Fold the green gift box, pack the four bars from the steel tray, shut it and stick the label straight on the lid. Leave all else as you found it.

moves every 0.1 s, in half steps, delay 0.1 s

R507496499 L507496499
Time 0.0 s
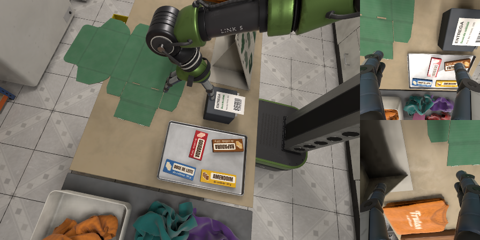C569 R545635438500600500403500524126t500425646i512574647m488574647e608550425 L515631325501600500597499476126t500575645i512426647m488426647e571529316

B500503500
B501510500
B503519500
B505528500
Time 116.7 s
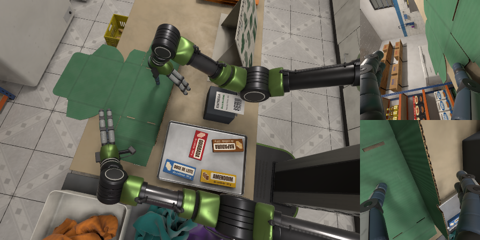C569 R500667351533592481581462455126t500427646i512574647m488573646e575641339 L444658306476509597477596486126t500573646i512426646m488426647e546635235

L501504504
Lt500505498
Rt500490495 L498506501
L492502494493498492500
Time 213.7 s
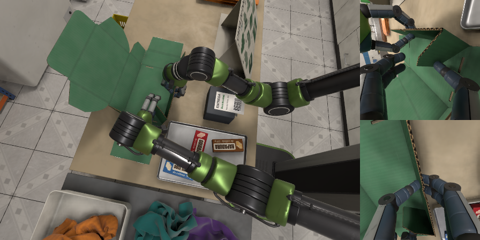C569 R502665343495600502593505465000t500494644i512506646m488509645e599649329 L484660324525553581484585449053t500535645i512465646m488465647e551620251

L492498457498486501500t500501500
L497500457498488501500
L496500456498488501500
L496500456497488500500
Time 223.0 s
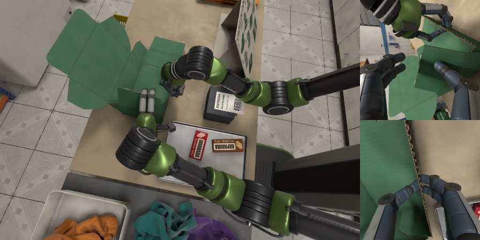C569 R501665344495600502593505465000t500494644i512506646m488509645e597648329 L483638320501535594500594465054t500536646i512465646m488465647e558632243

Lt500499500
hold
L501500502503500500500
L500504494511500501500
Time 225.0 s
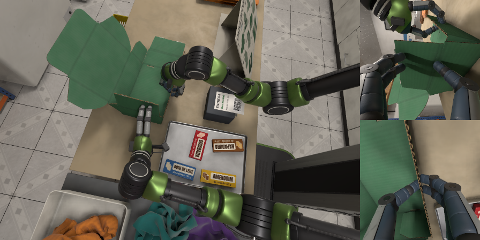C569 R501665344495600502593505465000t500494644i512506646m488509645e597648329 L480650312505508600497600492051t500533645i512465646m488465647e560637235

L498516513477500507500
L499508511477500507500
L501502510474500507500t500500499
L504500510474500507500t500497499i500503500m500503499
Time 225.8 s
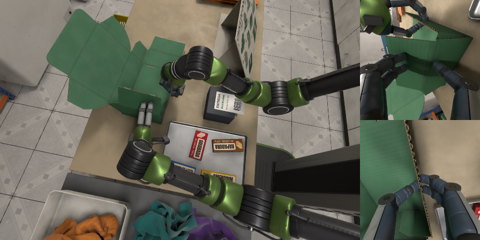C569 R501665344495600502593505465000t500494644i512506646m488509645e597648329 L480653315503537593490593463045t500530644i512467646m488471645e559634241

L503502513474500507500i500497501
L502502509483500504500
Li500497501
hold
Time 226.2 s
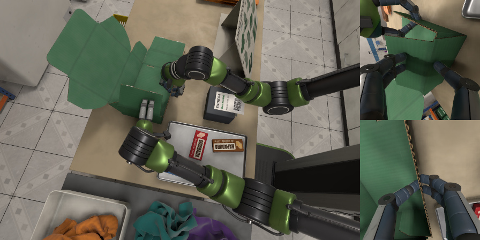C569 R501665344495600502593505465000t500494644i512506646m488509645e597648329 L480654316501550586487586450052t500535645i512467646m488466646e559632244

hold
L501498504491500502500
L501498507487500503500i500497501
L501500510483500504500
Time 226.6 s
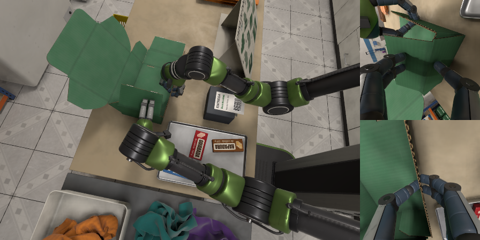C569 R501665344495600502593505465000t500494644i512506646m488509645e597648329 L480654316501553585486584448052t500535645i512466646m488466646e559632245

L504502510481498506500
Rm500481491 L504502510481498506500
L502502509481500506500
L502502509483500504500
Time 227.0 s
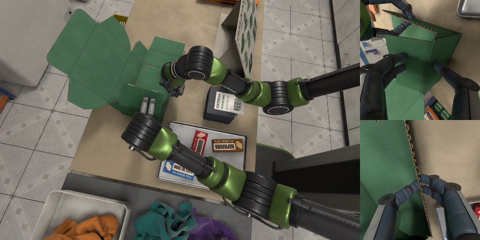C569 R501665344495600502593505465000t500494644i512506646m488509645e597648329 L480654317499562579484577439053t500535645i512465647m488466646e558630248

L502500509481500506500
L501502510481500506500
L499504511480500504500i500499500
L501506510478500506500
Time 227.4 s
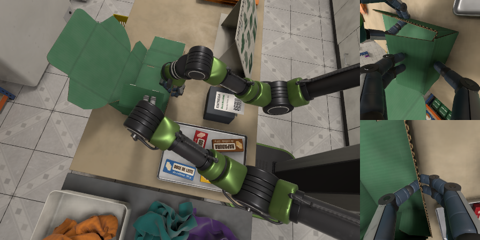C569 R501665344495600502593505465000t500494644i512506646m488509645e597648329 L480655318497570571481570431053t500535645i512464647m488466646e558628251

L501504510478498506500
L502506509478498506500i500500501
L501506507481498506500i500501501
L501504504485500505500
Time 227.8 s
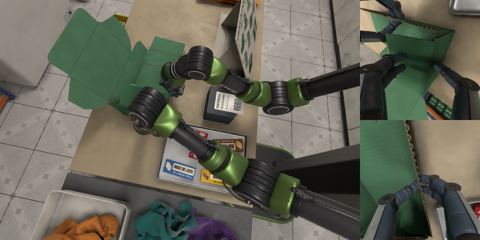C569 R501665344495600502593505465000t500494644i512506646m488509645e597648329 L480655319495578562479560423053t500535645i512464647m488466646e558625256

Li500502500
hold
Li500503500
hold
Rt500515493i500485493m500486494 Li500504500
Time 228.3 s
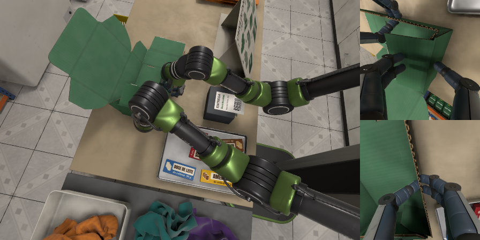C569 R501665344495600502593505465000t500494644i512507646m488509645e597648329 L480655320494580559478557421054t500535645i512463646m488466646e558624257

R503508500t500505498i500495498m500495498
R503504497t500499500i500501500m500501500 Li500505500
R503500497t500498500i500502500m500502500 L501506502i500505501
R503492497t500497500i500503500m500503500 Li500506501
R502472499t500497500i500504500m500504500
R501448502t500486500i500513500m500512501 Li500506500
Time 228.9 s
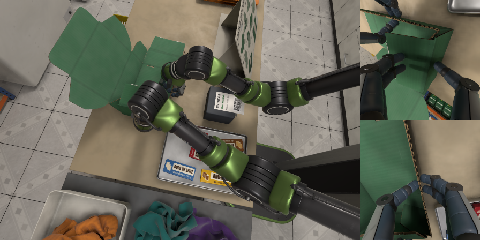C569 R501664343496600501593505465003t500490645i512509646m488512645e597648329 L480655320494581559478557421053t500535645i512464647m488466646e558624257

R497424505501504504500t500478500i500520500m500520501 Li500506500
R489414512504508507500t500474501i500526501m500526501
R476420524508508512500t500477500i500525500m500524500
R465436536510508512500t500485500i500517500m500514500 Li500506499
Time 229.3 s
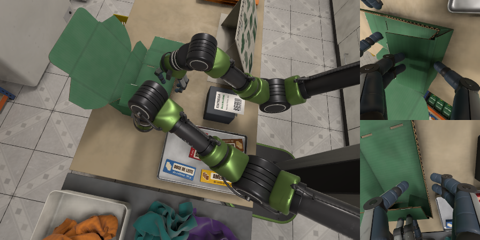C569 R500651345492600503592508462050t500466646i512532647m488534647e593645330 L480655320494580559478557421053t500535645i512464647m488466646e558624257

R457448545512508514500 Li500507499
R453454546512508514500m500502500
R450454546513506515500
R447454549513506515500
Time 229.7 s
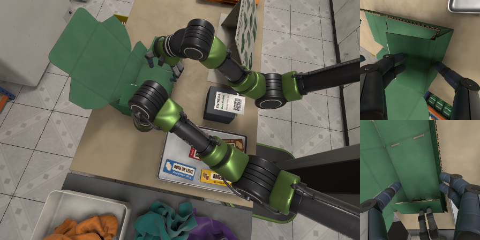C569 R491642353485598510589518459071t500455645i512544646m488543647e587640331 L480655320494580559478557420053t500535645i512465647m488466646e558624257

R441464554512506514500
R436474561510506512500
R433480566510504512500
R431478567510504512500 Li500507499
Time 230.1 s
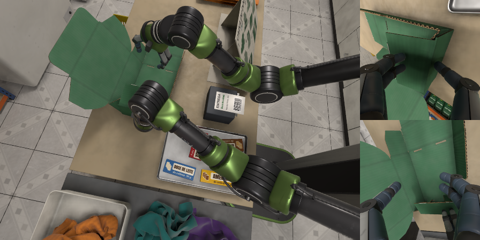C569 R480636363478596518586528457072t500455645i512544646m488544647e581634334 L480655320494580559478557420053t500535645i512465647m488466646e558624257

R427478566510504512500
R426478564512504511500
R426478564512504511500
R427478563510504512500
